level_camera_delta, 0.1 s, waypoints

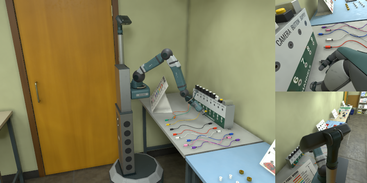R 543 735 1719, 69 65 30, 11 31 -94, 22, tips 15 21 124, 15 73 125, 6 43 74. Base. Camera 812, -1 30 95, 100 3 0

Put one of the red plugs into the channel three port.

R508500445485495502501t500500500i500500500m500500500 B500500500
